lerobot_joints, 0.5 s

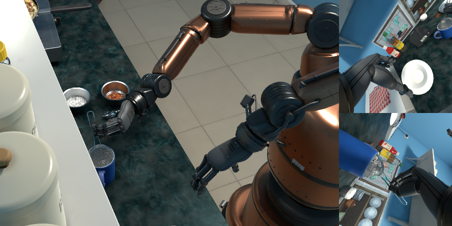R joints 43 83 60 76 -60 -14 -102, 743 -166 988, 95 -17 -26, 22 95 22, 0, tips 13 35 103, 17 47 105, 4 45 104, -10 43 102. L joints -13 27 -8 92 -35 29 26, 588 164 1138, 0 0 -100, -100 0 0, 81, tips 13 10 103, 18 -89 104, 3 -89 105, -11 -90 102. Torso joints 170. Camera 963 610 1924, -33 -60 -73, -91 42 7
{"right_j1.pos": 43.2, "right_j2.pos": 82.6, "right_j3.pos": 60.0, "right_j4.pos": 75.7, "right_j5.pos": -60.3, "right_j6.pos": -14.2, "right_j7.pos": -101.7, "right_grip.pos": 0, "right_thumb_x.pos": 12.9, "right_thumb_y.pos": 35.5, "right_thumb_z.pos": 103.1, "right_index_x.pos": 16.6, "right_index_y.pos": 46.7, "right_index_z.pos": 104.9, "right_middle_x.pos": 4.1, "right_middle_y.pos": 45.2, "right_middle_z.pos": 104.2, "right_ring_x.pos": -10.0, "right_ring_y.pos": 42.7, "right_ring_z.pos": 101.6, "left_j1.pos": -13.1, "left_j2.pos": 26.9, "left_j3.pos": -8.5, "left_j4.pos": 92.1, "left_j5.pos": -35.0, "left_j6.pos": 29.3, "left_j7.pos": 26.1, "left_grip.pos": 100, "left_thumb_x.pos": 12.6, "left_thumb_y.pos": 10.3, "left_thumb_z.pos": 103.3, "left_index_x.pos": 17.8, "left_index_y.pos": -89.0, "left_index_z.pos": 104.3, "left_middle_x.pos": 3.4, "left_middle_y.pos": -89.5, "left_middle_z.pos": 105.3, "left_ring_x.pos": -10.6, "left_ring_y.pos": -90.1, "left_ring_z.pos": 102.1, "t1.pos": 169.8}

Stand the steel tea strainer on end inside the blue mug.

{"right_j1.pos": 44.4, "right_j2.pos": 89.5, "right_j3.pos": 62.6, "right_j4.pos": 71.9, "right_j5.pos": -73.5, "right_j6.pos": -13.3, "right_j7.pos": -95.8, "right_grip.pos": 0, "right_thumb_x.pos": 11.4, "right_thumb_y.pos": 47.9, "right_thumb_z.pos": 97.9, "right_index_x.pos": 16.5, "right_index_y.pos": 34.1, "right_index_z.pos": 100.0, "right_middle_x.pos": 4.2, "right_middle_y.pos": 41.0, "right_middle_z.pos": 102.0, "right_ring_x.pos": -9.8, "right_ring_y.pos": 40.7, "right_ring_z.pos": 100.2, "left_j1.pos": -13.1, "left_j2.pos": 27.0, "left_j3.pos": -8.5, "left_j4.pos": 92.1, "left_j5.pos": -35.0, "left_j6.pos": 29.2, "left_j7.pos": 26.1, "left_grip.pos": 100, "left_thumb_x.pos": 12.6, "left_thumb_y.pos": 10.3, "left_thumb_z.pos": 103.3, "left_index_x.pos": 17.8, "left_index_y.pos": -89.0, "left_index_z.pos": 104.3, "left_middle_x.pos": 3.4, "left_middle_y.pos": -89.5, "left_middle_z.pos": 105.3, "left_ring_x.pos": -10.6, "left_ring_y.pos": -90.1, "left_ring_z.pos": 102.1, "t1.pos": 169.8}
